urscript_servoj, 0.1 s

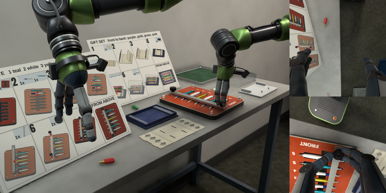R joints -66 28 52 -29 -104 -52, 332 217 59, -2 4 -100, -44 90 4, 19, tips 0 -18 145, 12 18 147, -12 18 147. L joints 71 53 29 -38 -95 -70, 224 843 186, -1 0 -100, -100 2 1, 126, tips 0 75 145, 12 -74 147, -12 -74 147. Torso joints 816. Base. Camera -320 1050 449, 76 -55 -34, -58 -81 -1
servoj([-1.1438, 0.4828, 0.9110, -0.5077, -1.8098, -0.8998]) # right
rq_move(217) # right
set_thumb([0.000, -0.018, 0.145]) # right
set_index([0.012, 0.018, 0.147]) # right
set_middle([-0.012, 0.018, 0.147]) # right
servoj([1.2379, 0.9185, 0.5025, -0.6638, -1.6546, -1.2295]) # left
rq_move(0) # left
set_thumb([0.000, 0.075, 0.145]) # left
set_index([0.012, -0.074, 0.147]) # left
set_middle([-0.012, -0.074, 0.147]) # left
set_torso([0.816])
set_base([0.000, 0.000, 0.0000])

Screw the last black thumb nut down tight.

servoj([-1.1102, 0.5511, 0.7961, -0.3086, -1.9260, -0.5050]) # right
rq_move(247) # right
set_thumb([0.000, -0.013, 0.144]) # right
set_index([0.012, 0.013, 0.145]) # right
set_middle([-0.012, 0.013, 0.145]) # right
set_base([0.000, 0.000, -0.0002])
